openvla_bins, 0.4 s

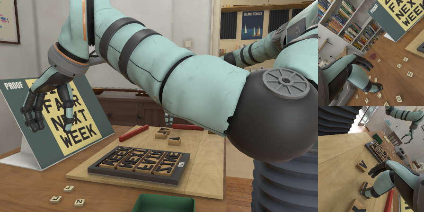R 49 61 991, -1 98 17, -24 17 -96, 42, tips 13 12 105, 18 66 105, 3 67 105. L -194 36 443, 0 98 17, 96 5 -28, 48, tips 13 -9 105, 18 -70 105, 4 -70 105. Base. Camera 313, 0 -99 -17

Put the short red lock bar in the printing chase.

165 119 181 128 125 127 132 128 128 128 128 128 128 128 128 128 128 128 128 128 128 128 155 128 128 128 128 128 128 128 128 128 128 128 128
